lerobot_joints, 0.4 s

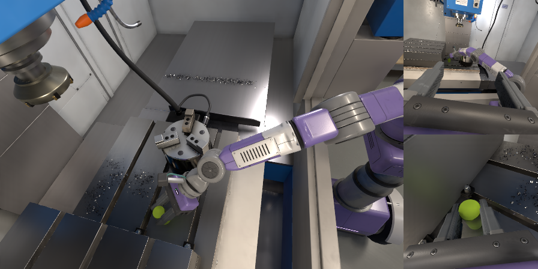R joints 43 57 -40 45 71 21 125, 464 -820 61, 52 -61 -59, -76 -65 0, 34. L joints 10 10 8 96 63 94 73, 378 64 436, -16 -98 -7, -99 16 -4, 94. Torso joints 249. Camera 567 -608 639, -55 -23 -80, -25 96 -10
{"right_j1.pos": 42.7, "right_j2.pos": 57.1, "right_j3.pos": -39.8, "right_j4.pos": 44.9, "right_j5.pos": 71.1, "right_j6.pos": 20.8, "right_j7.pos": 125.2, "right_grip.pos": 36, "left_j1.pos": 10.1, "left_j2.pos": 9.5, "left_j3.pos": 8.2, "left_j4.pos": 95.8, "left_j5.pos": 62.6, "left_j6.pos": 94.1, "left_j7.pos": 72.8, "left_grip.pos": 100, "t1.pos": 249.4}

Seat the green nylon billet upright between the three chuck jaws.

{"right_j1.pos": 41.2, "right_j2.pos": 55.2, "right_j3.pos": -42.6, "right_j4.pos": 45.0, "right_j5.pos": 68.7, "right_j6.pos": 23.0, "right_j7.pos": 129.1, "right_grip.pos": 26, "left_j1.pos": 10.1, "left_j2.pos": 9.5, "left_j3.pos": 8.2, "left_j4.pos": 95.8, "left_j5.pos": 62.6, "left_j6.pos": 94.2, "left_j7.pos": 72.7, "left_grip.pos": 100, "t1.pos": 249.5}
